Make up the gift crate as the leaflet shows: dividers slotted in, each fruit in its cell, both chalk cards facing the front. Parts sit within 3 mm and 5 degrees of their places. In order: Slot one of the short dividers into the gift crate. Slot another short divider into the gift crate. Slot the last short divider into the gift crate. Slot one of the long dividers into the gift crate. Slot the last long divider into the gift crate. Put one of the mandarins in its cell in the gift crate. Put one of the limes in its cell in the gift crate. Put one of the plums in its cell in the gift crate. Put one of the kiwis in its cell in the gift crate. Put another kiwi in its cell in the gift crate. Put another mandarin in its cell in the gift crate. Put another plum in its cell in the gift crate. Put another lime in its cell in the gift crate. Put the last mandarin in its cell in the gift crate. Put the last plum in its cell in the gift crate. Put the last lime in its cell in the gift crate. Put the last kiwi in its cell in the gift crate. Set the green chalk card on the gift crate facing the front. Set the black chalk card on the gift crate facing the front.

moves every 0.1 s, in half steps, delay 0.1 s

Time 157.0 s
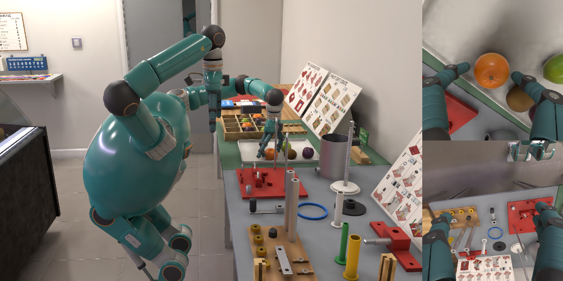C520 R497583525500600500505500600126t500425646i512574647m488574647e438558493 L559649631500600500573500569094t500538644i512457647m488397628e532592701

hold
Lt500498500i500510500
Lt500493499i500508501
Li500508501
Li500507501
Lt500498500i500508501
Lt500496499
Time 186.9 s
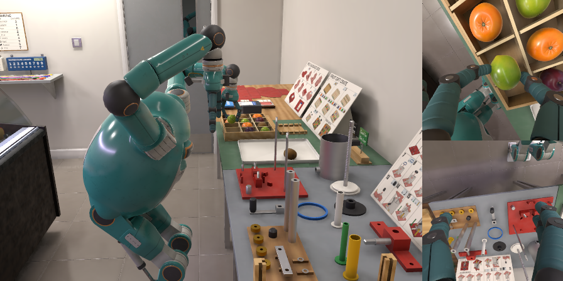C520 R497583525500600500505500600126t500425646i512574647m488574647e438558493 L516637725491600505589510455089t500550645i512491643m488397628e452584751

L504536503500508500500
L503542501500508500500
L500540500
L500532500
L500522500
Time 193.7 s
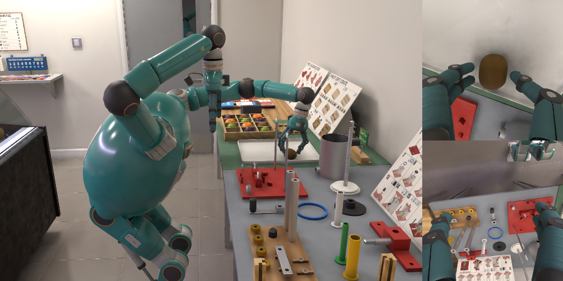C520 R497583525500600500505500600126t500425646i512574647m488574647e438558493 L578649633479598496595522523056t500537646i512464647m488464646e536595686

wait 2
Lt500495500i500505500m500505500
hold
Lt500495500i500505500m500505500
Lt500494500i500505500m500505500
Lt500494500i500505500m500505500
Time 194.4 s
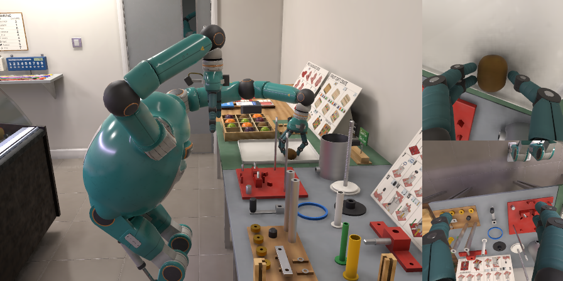C520 R497583525500600500505500600126t500425646i512574647m488574647e438558493 L578650633479598496595521523047t500533646i512468647m488468647e536595686

Lt500494500i500505500m500501500
Lt500500499i500505500
Lt500496498i500502499m500503499
Lt500491498i500505499m500507499
Lt500486497i500507498m500510498
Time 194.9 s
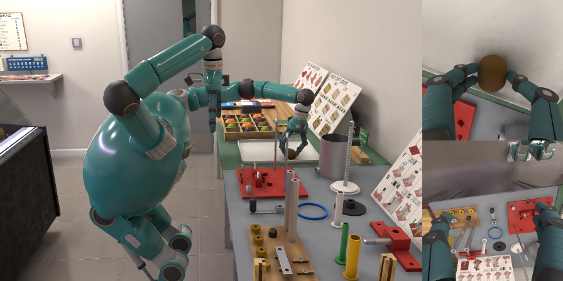C520 R497583525500600500505500600126t500425646i512574647m488574647e438558493 L578650633479598496595521523043t500530646i512472647m488469647e536595686

L500496500i500508498
L500488500i500509498m500510498
L500470500
L500446500i500509498
L492432511500498500500
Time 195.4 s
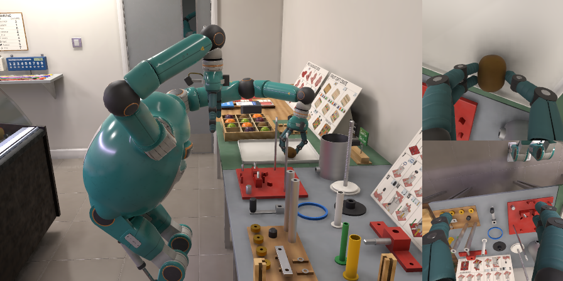C520 R497583525500600500505500600126t500425646i512574647m488574647e438558493 L578645633479598495595522523038t500527646i512472647m488470647e536592686

L479428529500494500500
L461446551500488500500
L445476571500482500500
L435496583500478500500
L434500586499478503500
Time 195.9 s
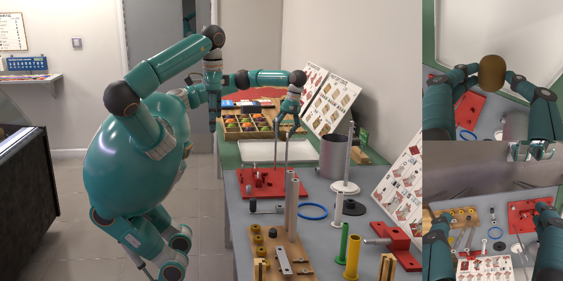C520 R497583525500600500505500600126t500425646i512574647m488574647e438558493 L570632643480598494593521531038t500527646i512473647m488470647e531586700

L434502586499480503500e437494600
L433502584501480502500e429492593
L433500584501480502500e424492584
L434500586499478503500
L435500583499478503500
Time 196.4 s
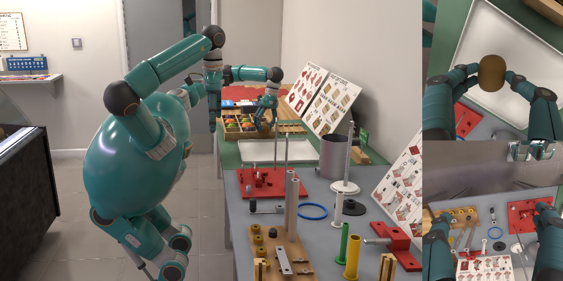C520 R497583525500600500505500600126t500425646i512574647m488574647e438559493 L552632667482598490585521549038t500527646i512473647m488470647e513584728

L435502583501480502500
L434500586500480500500
L436500585500480500500
L437500582501480502500
L439502579501482502500
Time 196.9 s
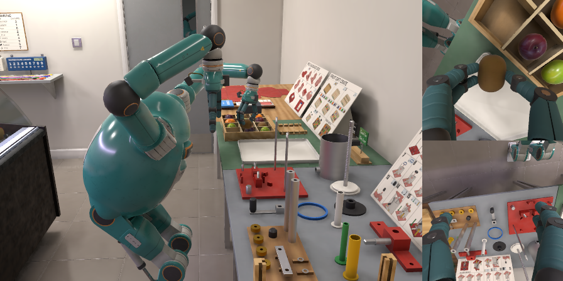C520 R497583525500600500505500600126t500425646i512574647m488574647e438558493 L532633693485598486572521566038t500527646i512473647m488470647e480584748

L450510564501486502500
L466522542501490502500
L481524523
hold
L501502502
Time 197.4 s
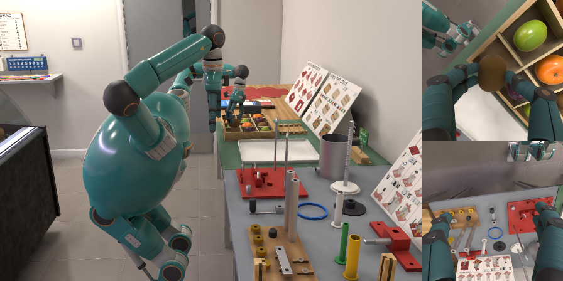C520 R497583525500600500505500600126t500425646i512574647m488574647e438558493 L522637706486598484565521573038t500527646i512473647m488470647e465583750

hold
hold
L498518501
L496536500500502500500
L496542500
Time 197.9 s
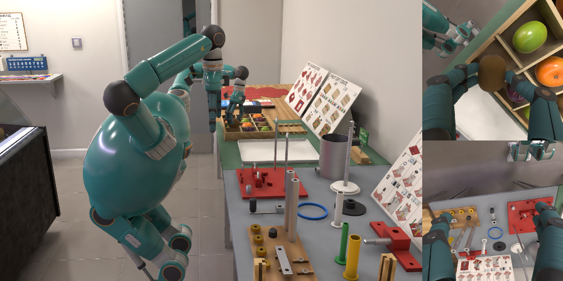C520 R497583525500600500505500600126t500425646i512574647m488574647e438558493 L522639706486598485565521573038t500527646i512473647m488470647e465583750

L498540501
L500530500
L500522500
L500510500
hold
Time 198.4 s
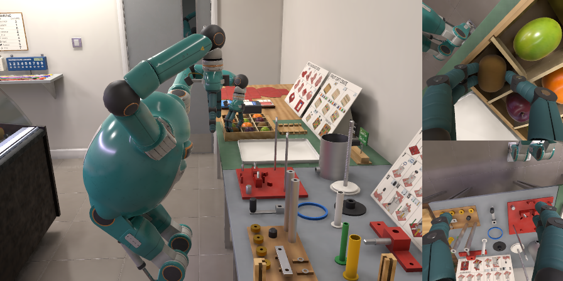C520 R497583525500600500505500600126t500425646i512574647m488574647e438558493 L522648706486598485566521573038t500527645i512472647m488470647e466583750

L499502503498500501500
hold
hold
Lt500493498i500507498m500507498
Lt500498500i500502500m500502500
Lt500501500i500499500m500499500
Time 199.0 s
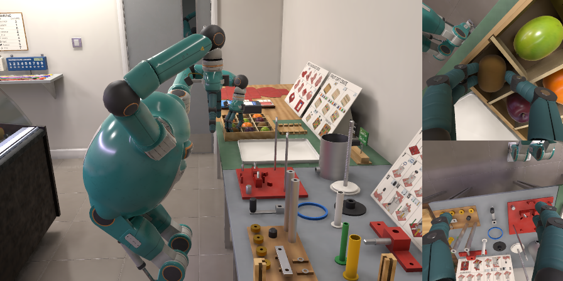C520 R497583525500600500505500600126t500425646i512574647m488574647e438558493 L522648706486598485566521572038t500526645i512472647m488470646e465583750

Lt500502500i500498500m500498500
Lt500503500i500498500m500498500
Lt500503500
Lt500504500m500499500
hold
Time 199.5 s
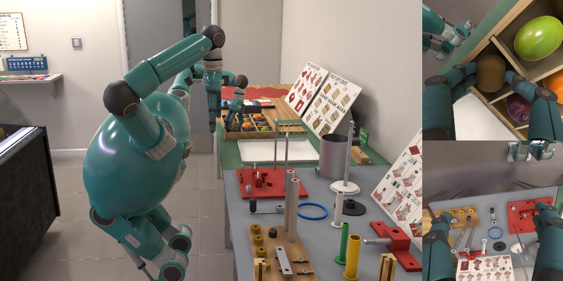C520 R497583525500600500505500600126t500425646i512574647m488574647e438558493 L522648706486598485566521572041t500527645i512469647m488467647e465583750

L499502503502500499500t500505500i500499499
L498498501509500491500
L497496499515498486500t500505501m500498500e486504503
L495494496519500484500
L495492494520500483500i500498501m500500499
L495496496512500489500t500499500m500499500
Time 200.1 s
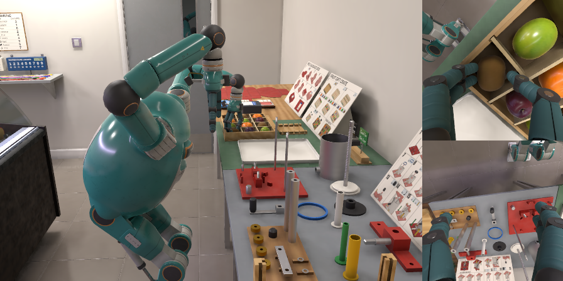C520 R497583525500600500505500600126t500425646i512574647m488574647e438558493 L522647706495600495567507574046t500532646i512470646m488468647e463584751

Li500497501m500499500
Lt500498499i500496501
L499502498500500500500m500498501
Lt500499500i500495502
Lt500496500i500501501m500503501
Lt500496500i500504500m500504500
Lt500495500i500505500m500505500
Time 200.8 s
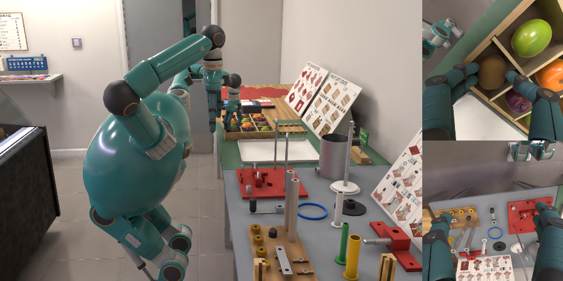C520 R497583525500600500505500600126t500425646i512574647m488574647e438558493 L522646706500600500567500574043t500530645i512471646m488469647e463584751

Lt500495500i500505500m500505500
Lt500500501i500505500m500500501
Lt500499500i500501500m500501500
L500500500500504500500t500498499m500502499
L500500500500530500500t500497499
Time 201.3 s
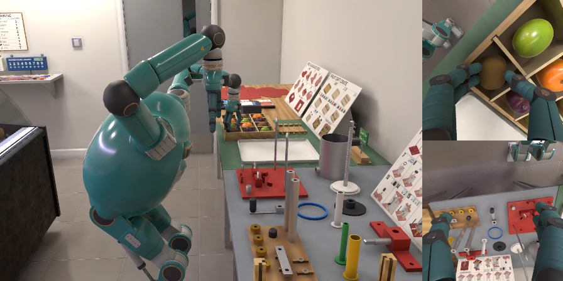C520 R497583525500600500505500600126t500425646i512574647m488574647e438558493 L521647705500600500567500574036t500527646i512476647m488472647e463584751

L500500500500558500500t500496499i500502499m500503499
L500500500500572500500
L498502501500574500500
L498502501498572501500
L501502502497566499500
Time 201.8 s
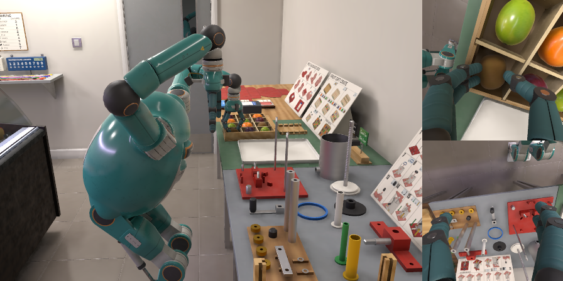C520 R497583525500600500505500600126t500425646i512574647m488574647e438558493 L521647705500600501595500532034t500526645i512476646m488473646e463583751

L501500502499542498500
L501500502
hold
hold
L501498502i500501500m500501500
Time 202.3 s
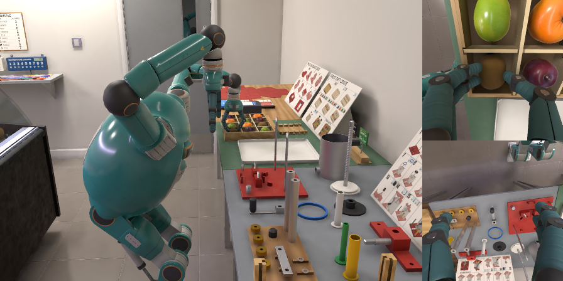C520 R497583525500600500505500600126t500425646i512574647m488574647e438558493 L522646705500600500600500500033t500525645i512476646m488474646e463583751

L501494502t500499500m500501500
L500484500t500501500i500499500m500499500
L500472500t500504500i500497500m500497500e500504500
L500460500t500511500i500490500m500491500e503508501
L500454500m500493500
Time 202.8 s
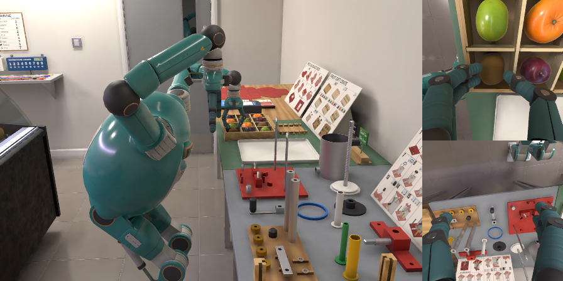C520 R497583525500600500505500600126t500425646i512574647m488574647e438558493 L522642706500600500600500501036t500527645i512475646m488472646e462583751

L502460499
L500472500
L500486500
L500496500
hold
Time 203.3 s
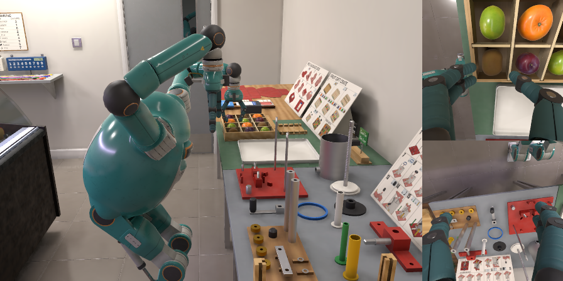C520 R497583525500600500505500600126t500425646i512574647m488574647e438558493 L522634706500600500600500501051t500535645i512467646m488466646e463584751

hold
L506492512496494500500t500492500i500508500m500508500
L515484528489486501500t500488500i500511500m500512500
L520476544481480503500t500488500i500511500
L523470553477474503500t500488500i500511500m500511500
L525466557476472501500t500498500i500501500m500501500
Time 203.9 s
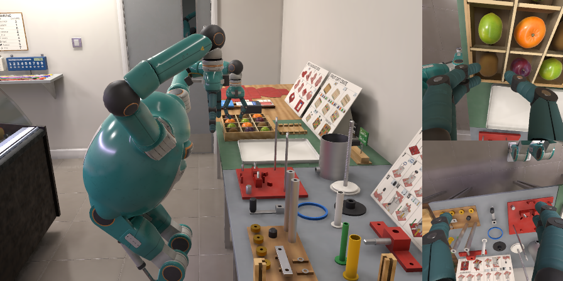C520 R497583525500600500505500600126t500425646i512574647m488574647e438558493 L524631711499600492600502510033t500525645i512475646m488475646e460584751

L526466559478472500500t500498499i500501500m500501500
L526468559477470498500t500497500i500504500m500504500
L526468559477470498500i500504500m500504500
L523468558478472496500m500504500
L522470552479474495500t500499500i500501500m500501500e501508502
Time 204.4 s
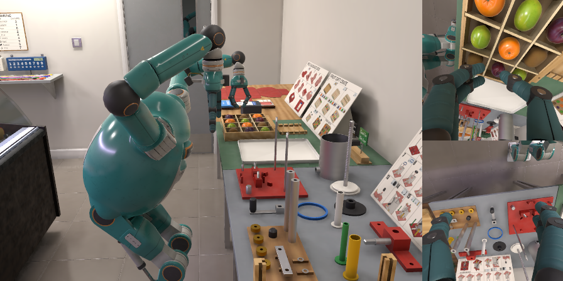C520 R497583525500600500505500600126t500425646i512574647m488574647e438558493 L531621727505595469593507536020t500519645i512481646m488481646e457584751

L519476542484480495500t500498500i500501500m500501500
L513484529489486497500t500499500i500500501
L506494515495492498500t500498500i500501500m500501500
Lt500501500i500501500m500501500
Lt500501500
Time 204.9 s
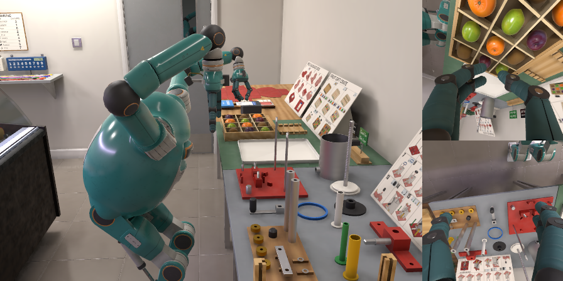C520 R497583525500600500505500600126t500425646i512574647m488574647e438558493 L536615736514589457586510550017t500517645i512482647m488483646e457585751

Lt500501500i500501500
hold
B500502495
B500505487
B499508477
B498511469
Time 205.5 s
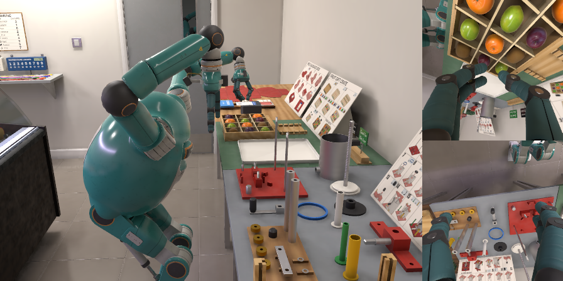C520 R496583524500600500507500600126t500425646i512574647m488574647e436558494 L538615735513589457587510548017t500517645i512484646m488484646e459585752

B498513460
B499516452
B499519445
B498521439
B498523433
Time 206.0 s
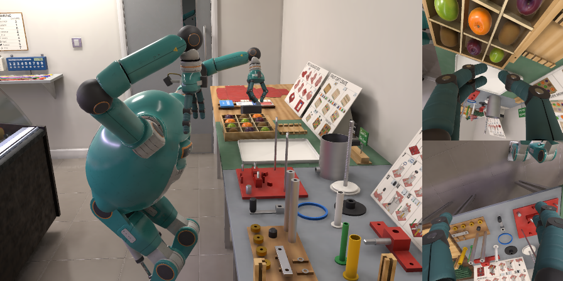C520 R480583523500600500523500597126t500425646i512574647m488574647e416559503 L556615724506589456594510533017t500517645i512484646m488484646e481585753

B498525429
B498526424
B498527421
B498527421
B498527420
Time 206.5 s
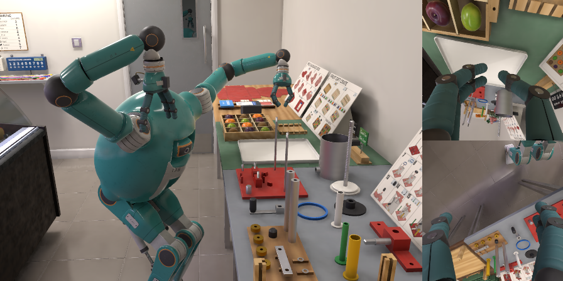C520 R453583527500600500549500587126t500425646i512574647m488574647e385559525 L581615699494589456599510506017t500517645i512484646m488484646e518585747

B499527421
B499527422
B498525426
B498524430
B498522434
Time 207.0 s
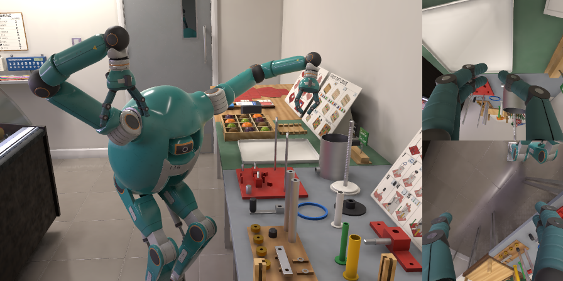C520 R426583539500600500573500568126t500425646i512574647m488574647e361559557 L600616665480589460597510476017t500517645i512484646m488484646e554585730

B498520439
B498519446
B499516454
B499513461
B499510469
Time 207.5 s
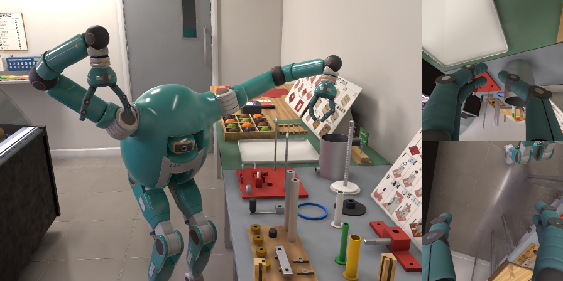C520 R408583553500600500587500549126t500425646i512574647m488574647e349559588 L607615635472589465588510454017t500517645i512484646m488484646e579585708

B499507479
B499504488
hold
hold
hold
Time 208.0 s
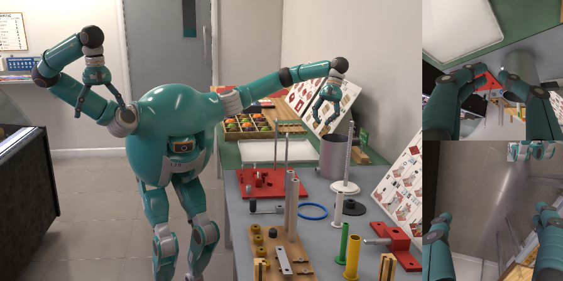C520 R404583557500600500590500544126t500425646i512574647m488574647e348559594 L608615627470589467586510449017t500517645i512484646m488484646e582585703

hold
hold
L515500503500492500500
L535500507500484500500
L553500511500476500500
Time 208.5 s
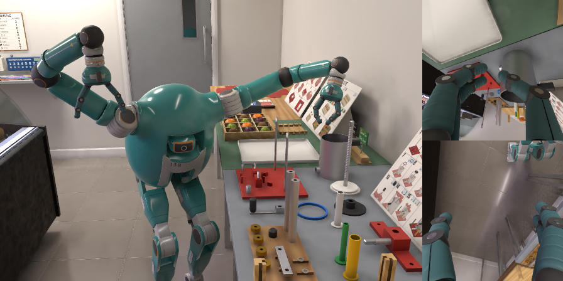C520 R404583557500600500590500544126t500425646i512574647m488574647e348558594 L610615628471589466588510453017t500517645i512484646m488484646e582585703

L565498514500470500500
L573498514500466500500
L575500515501464497500
L575500515501466497500
L579500513500466500500
